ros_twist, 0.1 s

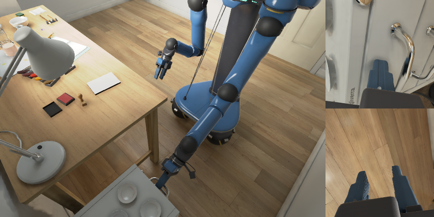R 389 -224 104, 50 -1 -87, 86 -14 50, 38. L 859 271 66, 82 1 -58, -58 0 -82, 0. Camera 1037 473 924, -45 -46 -77, -71 70 0

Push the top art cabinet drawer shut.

right_twist: {linear: {x: 0.000, y: 0.000, z: 0.000}, angular: {x: 0.00, y: 0.00, z: 0.00}}
right_gripper: {position: 0.038}
left_twist: {linear: {x: 0.019, y: 0.004, z: 0.002}, angular: {x: 0.00, y: 0.00, z: 0.00}}
left_gripper: {position: 0.000}
